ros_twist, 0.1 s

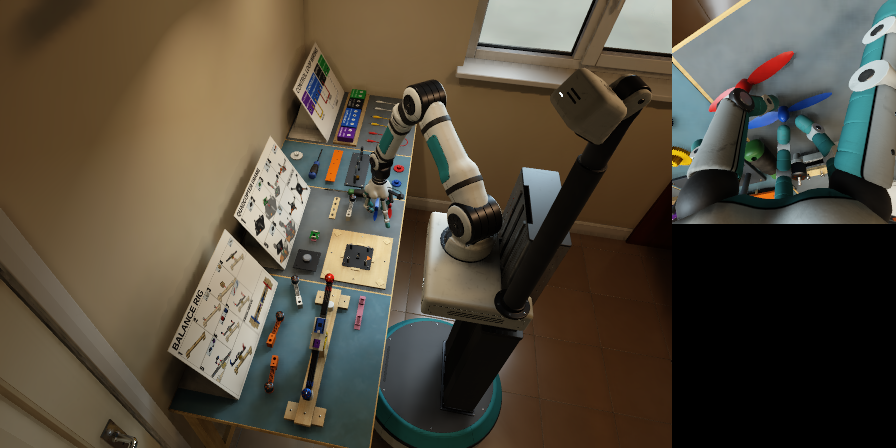R 349 -392 19, 0 0 -100, 98 20 0, 31, tips 0 -24 147, 112 -36 130, 14 19 146, -14 19 146, -110 -36 132. Base. Camera 279 887 1378, 12 -64 -76, -98 -19 1

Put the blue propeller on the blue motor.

twist: {linear: {x: 0.000, y: 0.000, z: 0.000}, angular: {x: 0.00, y: 0.00, z: 0.00}}
gripper: {position: 0.031}
thumb: {thumb_x: 0.000, thumb_y: 0.000, thumb_z: 0.000}
index: {index_x: 0.000, index_y: 0.000, index_z: 0.000}
middle: {middle_x: 0.000, middle_y: 0.000, middle_z: 0.000}
ring: {ring_x: 0.000, ring_y: 0.000, ring_z: 0.000}
little: {little_x: 0.000, little_y: 0.000, little_z: 0.000}
cmd_vel: {linear: {x: 0.000, y: 0.000}, angular: {z: 0.00}}
